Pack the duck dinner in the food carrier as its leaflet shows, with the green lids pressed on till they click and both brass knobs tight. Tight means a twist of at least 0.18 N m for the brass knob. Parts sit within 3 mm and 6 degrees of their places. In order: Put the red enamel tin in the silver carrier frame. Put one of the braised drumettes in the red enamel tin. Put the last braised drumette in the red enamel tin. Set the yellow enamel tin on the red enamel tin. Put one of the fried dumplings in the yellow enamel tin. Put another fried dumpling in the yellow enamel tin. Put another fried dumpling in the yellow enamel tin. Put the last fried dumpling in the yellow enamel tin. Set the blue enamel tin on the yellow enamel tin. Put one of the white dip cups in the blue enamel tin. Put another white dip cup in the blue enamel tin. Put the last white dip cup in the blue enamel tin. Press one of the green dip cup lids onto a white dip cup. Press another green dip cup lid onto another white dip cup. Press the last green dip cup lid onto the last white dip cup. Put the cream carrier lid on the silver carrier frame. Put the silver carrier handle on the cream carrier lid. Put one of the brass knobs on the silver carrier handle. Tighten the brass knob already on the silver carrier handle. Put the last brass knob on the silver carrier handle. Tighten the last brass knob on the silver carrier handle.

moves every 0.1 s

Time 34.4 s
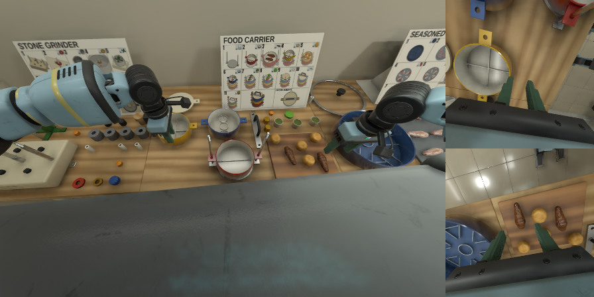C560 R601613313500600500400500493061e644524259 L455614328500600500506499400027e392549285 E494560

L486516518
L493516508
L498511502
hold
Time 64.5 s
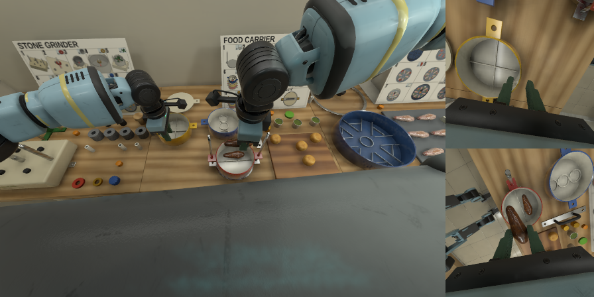C560 R518591308500600505509495599031e591514307 L451619333500600500507500400027e392551284 E494560

R499543500
R499541500e491521508
R499538500e491519506
R500529500
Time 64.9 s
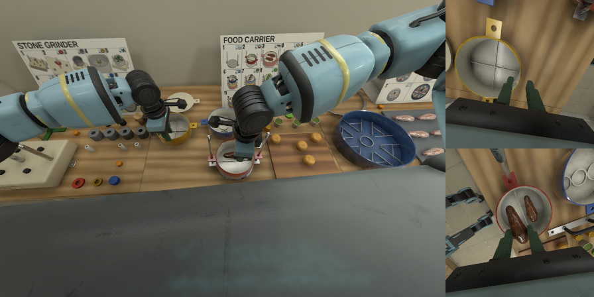C560 R517612308500600505509495599031e587524311 L450620333500600500507500400027e392551285 E494560

R501520499
R501512499
hold
hold
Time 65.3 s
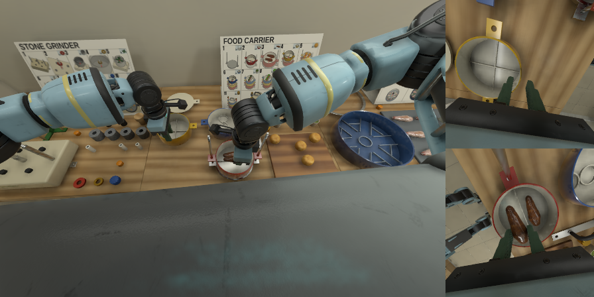C560 R517619308499600505509495599031e586529312 L450621334500600500507500400027e392552285 E494560

hold
R501503499
R503508499
R503512499
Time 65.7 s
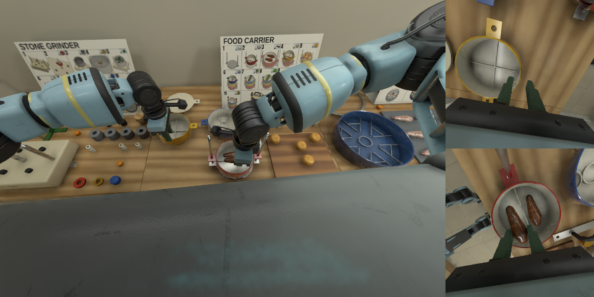C560 R518620308499600505509495599031e586530312 L450621334500600500507500400027e392552285 E494560

R502514499
R500516499
R500516499
R500514500
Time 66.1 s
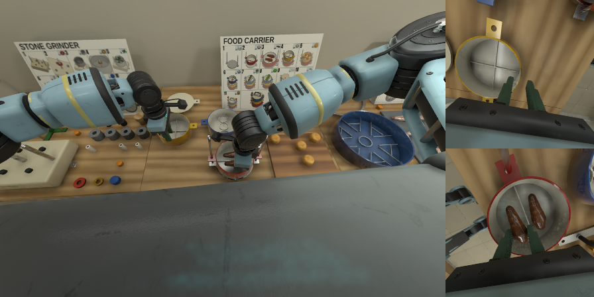C560 R518627308499600505509495599031e585534313 L450621333500600500507500400027e392552285 E494560

R500511500
R500509500
R500506500e496501501
R500503500
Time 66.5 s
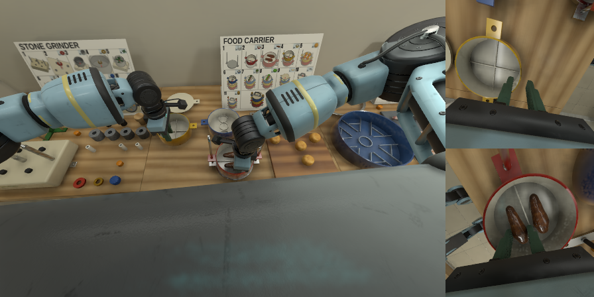C560 R518631308499600505509495599031e584536313 L450621333500600500507500400027e392551285 E494560

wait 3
R500500500
hold
R499501500
R499502500
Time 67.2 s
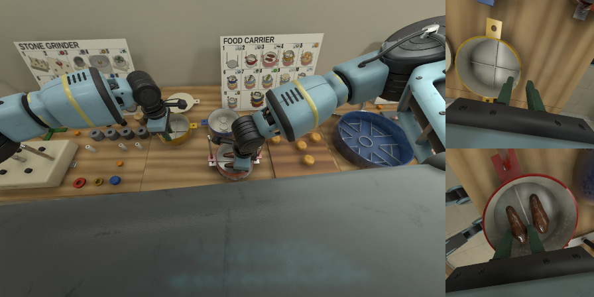C560 R518631308499600505509495599031e584536313 L450620333500600500507500400027e392552285 E494560

R500502501
R501502501
hold
R500501500
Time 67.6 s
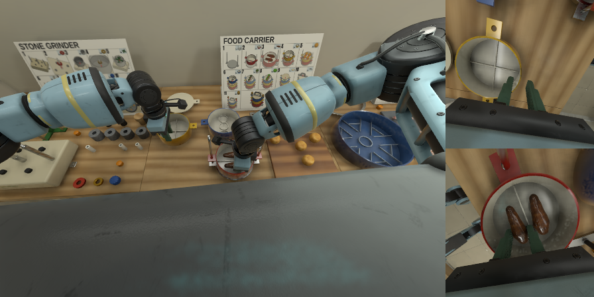C560 R518632308499600505509495599031e584537313 L450620333500600500507500400027e392551285 E494560

R500501499
hold
hold
hold
R500501500
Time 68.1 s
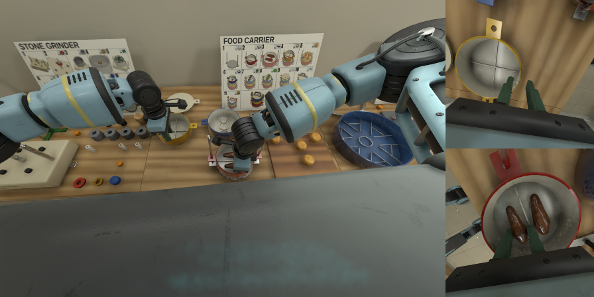C560 R518632308499600505509495599031e584537313 L450620333500600500507500400027e392551285 E494560

hold
R501501500
R501501500
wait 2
R499500500
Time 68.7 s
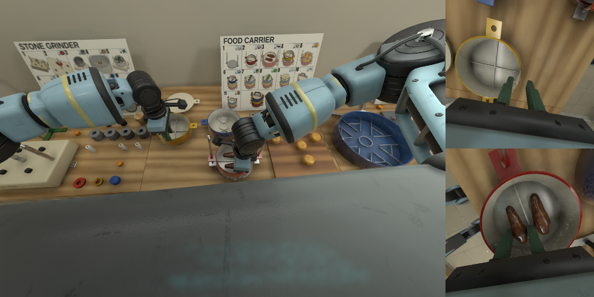C560 R518632308499600506509495599031e584537313 L450620333500600500507500400027e392552285 E494560

R498501500
hold
R500500500
R500500500
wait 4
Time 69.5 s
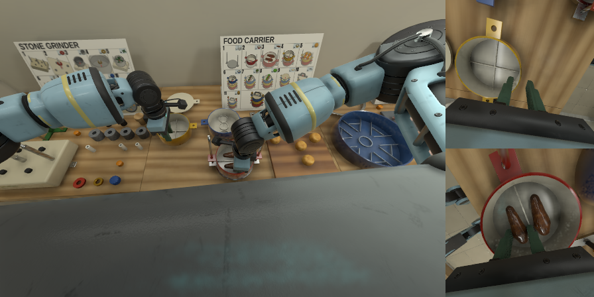C560 R518632308499600505509495599031e584537314 L450620333500600500507500400027e392552285 E494560

R499500500500500500514
R499500500500500500504
hold
R500500500500500500496
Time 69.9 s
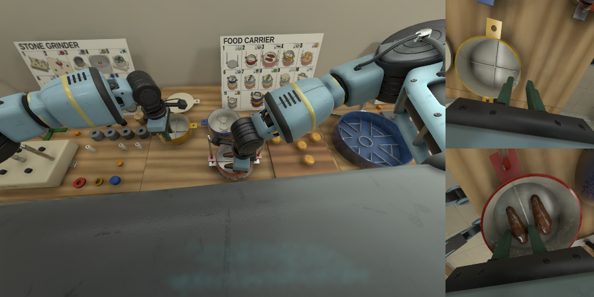C560 R518632308499600505509495599035e583537314 L450620333500600500507500400027e392551285 E494560

hold
R500500500500500500497
R500499500
R500497500
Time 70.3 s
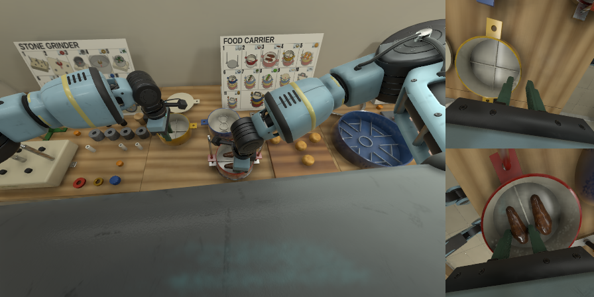C560 R518632308499600505509495599035e583537314 L450620333500600500507500400027e392551285 E494560

R500494500
R500489500
R501485501
R501483501
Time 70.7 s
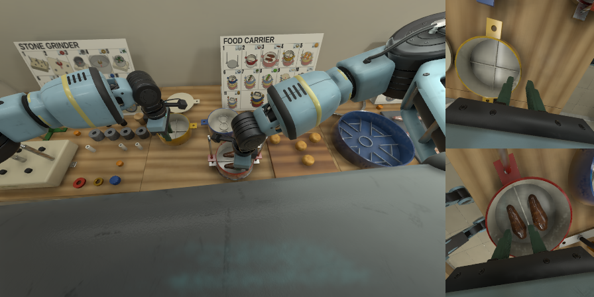C560 R518627308499600506509494599035e584535313 L450620333500600500507500400027e392552285 E494560

R500481500
R499472500
R499463500e505475495
R500456500e507470493
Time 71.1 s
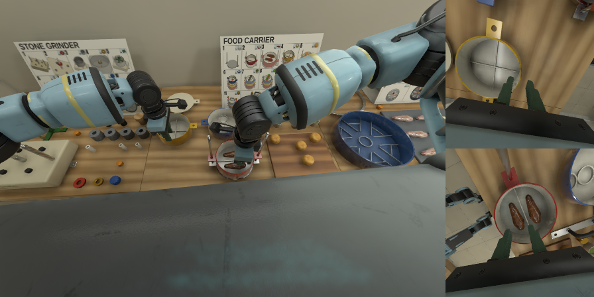C560 R517616308499600506509494599035e587527312 L450621333500600500507500400027e392552285 E494560

R501452500
R501452500
R501452500500500500505
R505455500e512475488
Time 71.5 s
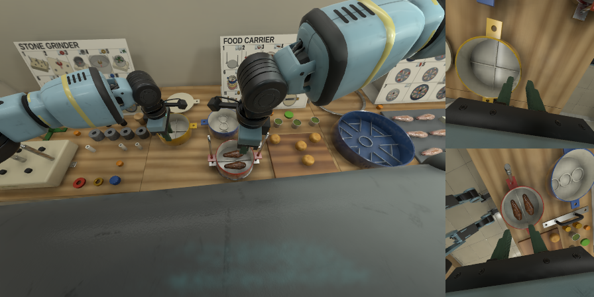C560 R518593308499600506509494599040e591515308 L450620333500600500507500400027e392551285 E494560

R512460503500499499507
R524472507500495498500
R536486509500490497504
R544495513500487497500
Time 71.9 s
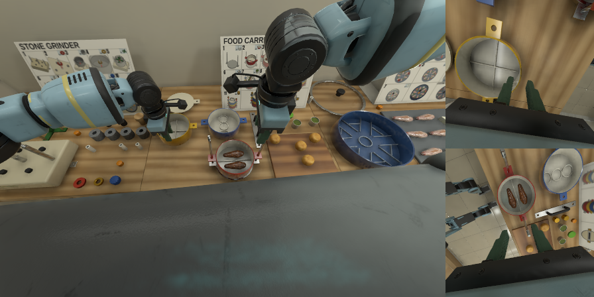C560 R530582311501600506499494600047e602511301 L450621333500600500507500400027e392552285 E494560

R548499515500487496503e539506479
R547502516501486496500e535508479
R545505517501486496504e532511480
R544510517501486496500
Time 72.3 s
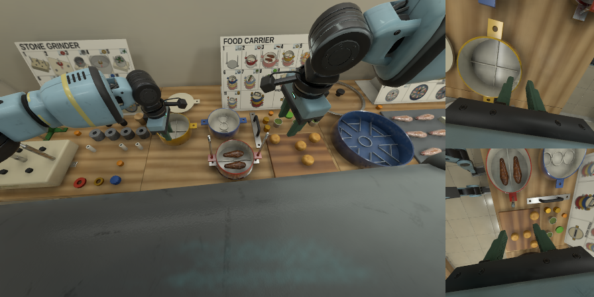C560 R550584319505600508478494597054e618515293 L450621334500600500507500400027e392552285 E494560

R544518517500485495503
R542517517500485495500
R539514517501485496503
R540516516501485496500e518512483
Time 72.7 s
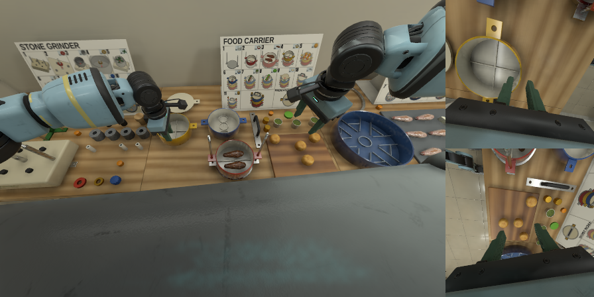C560 R566590325509599509459495591060e629522285 L450621334500600500507500400027e392552285 E494560

R541519516501485496503e516511483
R541520518501485496500
R541521519501486496500
R537528516501489496500
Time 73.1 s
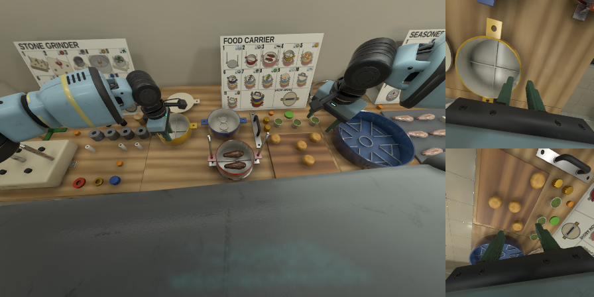C560 R586600333512598513438497578063e635527278 L450620333500600500507500400027e392551285 E494560

R532534512501491497500
R527535510501493498500
R525532508500494498500
R518525506500495499500
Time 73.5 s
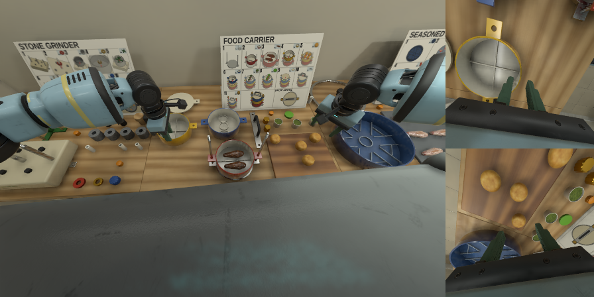C560 R597614337514598514430500572063e638533275 L450620333500600500507500400027e392551285 E494560

R511518504501496499500
R505509502
R502503500
hold
hold
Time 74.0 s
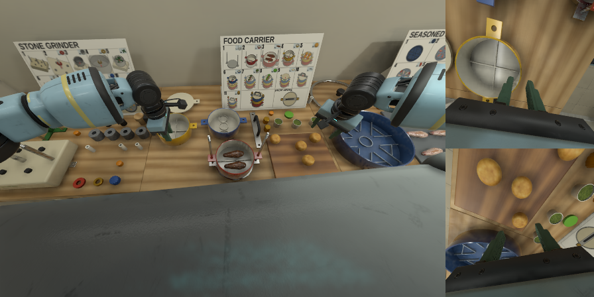C560 R600618338514598515428499570063e638535275 L450620333500600500507500400027e392551285 E494560

R494494500500498500496
R488487500499495500500
R481479499499492501496
R475474498498489501496
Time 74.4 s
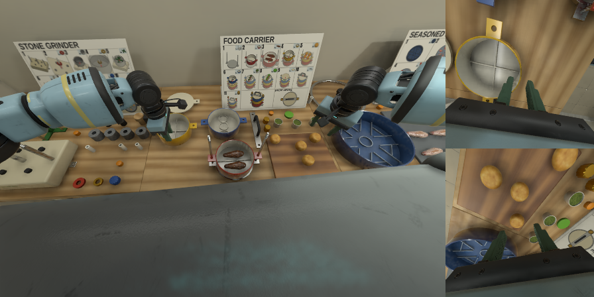C560 R595613338513598516424500565058e637534276 L450620333500600500507500400027e392551285 E494560

R469470498498487500496
R465469497498487500496
R462472497498487501496
R460477497498486501496
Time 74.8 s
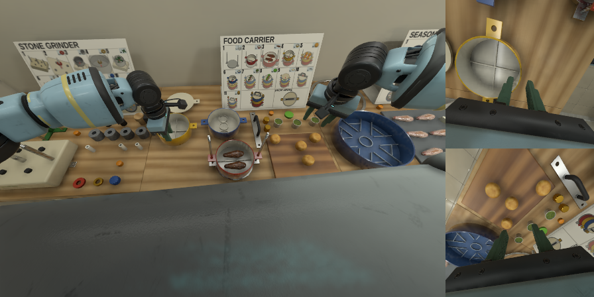C560 R580600337509598515413501549050e634529281 L450620333500600500507500400027e392551285 E494560

R458481496498486501496
R455482495498486501496
R455482495498486501496e477485521
R457483495498486501496e475484520
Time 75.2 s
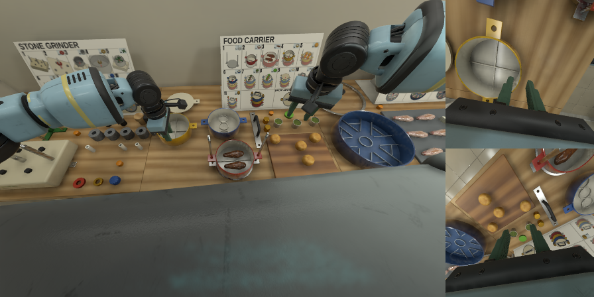C560 R561592335505599514404501529042e625524290 L450620333500600500507500400027e392551285 E494560

R458483496498485501496e475486519
R459484496498486501496e473489519
R457488495498488501496e471491519
R456493492499490501496
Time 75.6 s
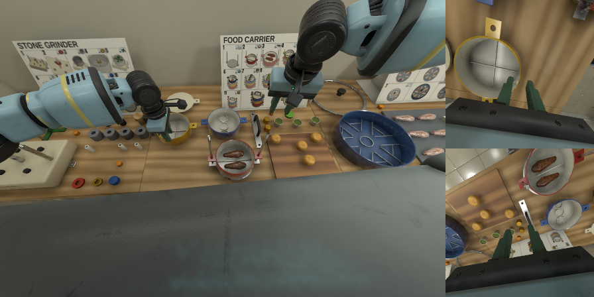C560 R543584332501599512400500509034e613517297 L450620333500600500507500400027e392551284 E494560

R456504489499492500496
R457511488499493500496
R458513489499494501496e465501517
R461516490500495501496
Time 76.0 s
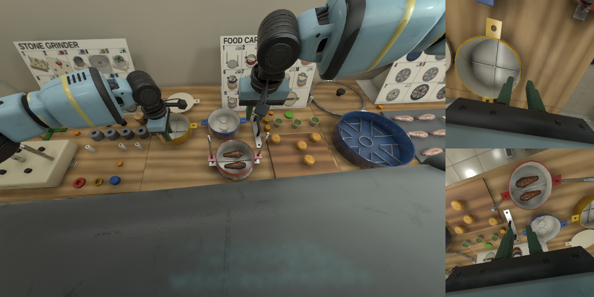C560 R524588328500599510400500498026e598518306 L450621333500600500507500400027e392551285 E494560

R470523492500496501496
R480533494500498500496
R489539498500499500496
R494543500500500501496e489522507
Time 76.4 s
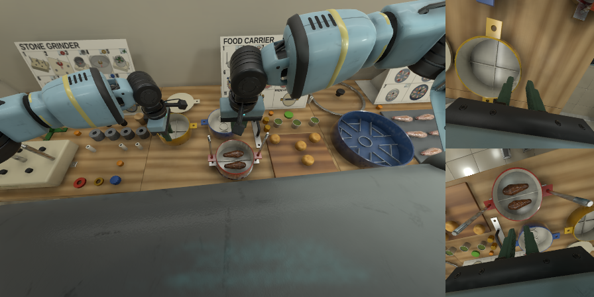C560 R514602325500599510400500494018e588525311 L450621334500600500507500400027e392552285 E494560

R498544500500500501496e492522506
R499541500500500500496e493522505
R499532500500500500496e494519503
R498519501501500500497e495511502
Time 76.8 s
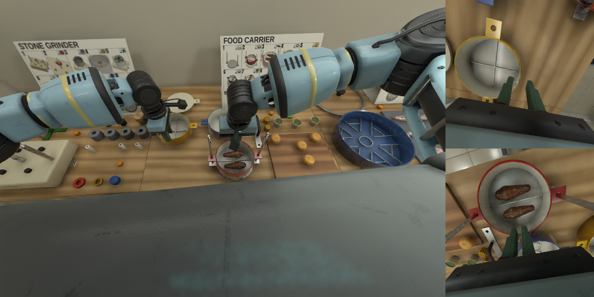C560 R514619325499600510400500494010e585534313 L450620333500600500507500400027e392551285 E494560

R499510500500500500497e497506501
R500504500
R500499501501500501497
R500501499500500500500
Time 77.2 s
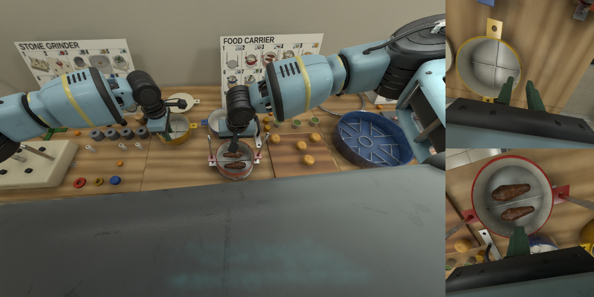C560 R513621325499599510400500494000e584535313 L450621333500600500507500400027e392552285 E494560

R500500500
R499501501
R500504501
R500506500
